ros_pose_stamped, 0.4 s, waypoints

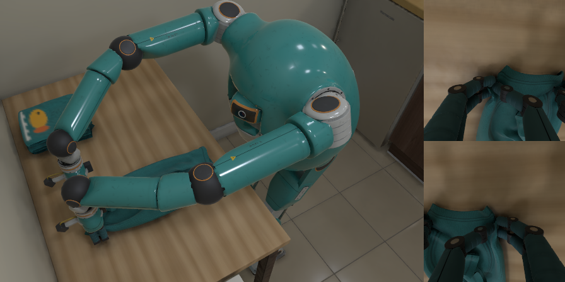R 638 -71 816, 0 7 -100, 1 -100 -7, 1, tips 0 -8 143, 12 11 145, -12 10 145. L 645 58 815, 0 -7 -100, 0 -100 7, 0, tips 0 5 142, 12 -6 144, -12 -9 145. Base. Camera 611 640 1793, -32 -56 -76, -87 49 0
right_pose: {position: {x: 0.6380, y: -0.0706, z: 0.8158}, orientation: {x: -0.999, y: -0.007, z: 0.000, w: 0.033}}
right_gripper: {position: 0.0008}
right_thumb: {thumb_x: 0.0000, thumb_y: -0.0076, thumb_z: 0.1428}
right_index: {index_x: 0.0115, index_y: 0.0106, index_z: 0.1452}
right_middle: {middle_x: -0.0115, middle_y: 0.0099, middle_z: 0.1452}
left_pose: {position: {x: 0.6450, y: 0.0576, z: 0.8148}, orientation: {x: 0.999, y: -0.001, z: 0.000, w: 0.033}}
left_gripper: {position: 0.0000}
left_thumb: {thumb_x: 0.0000, thumb_y: 0.0049, thumb_z: 0.1420}
left_index: {index_x: 0.0115, index_y: -0.0062, index_z: 0.1444}
left_middle: {middle_x: -0.0115, middle_y: -0.0088, middle_z: 0.1445}
base: {forward: 0.0000, left: 0.0000, turn_left: 0.000}

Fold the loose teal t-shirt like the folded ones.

right_pose: {position: {x: 0.6378, y: -0.0704, z: 0.8128}, orientation: {x: -0.999, y: -0.006, z: 0.001, w: 0.033}}
right_gripper: {position: 0.0003}
right_thumb: {thumb_x: 0.0000, thumb_y: 0.0014, thumb_z: 0.1388}
right_index: {index_x: 0.0115, index_y: 0.0017, index_z: 0.1418}
right_middle: {middle_x: -0.0115, middle_y: 0.0014, middle_z: 0.1420}
left_pose: {position: {x: 0.6448, y: 0.0569, z: 0.8119}, orientation: {x: 0.999, y: -0.001, z: 0.000, w: 0.033}}
left_thumb: {thumb_x: 0.0000, thumb_y: -0.0021, thumb_z: 0.1387}
left_index: {index_x: 0.0115, index_y: -0.0008, index_z: 0.1423}
left_middle: {middle_x: -0.0115, middle_y: -0.0013, middle_z: 0.1423}
base: {forward: -0.0001, left: 0.0000, turn_left: 0.000}
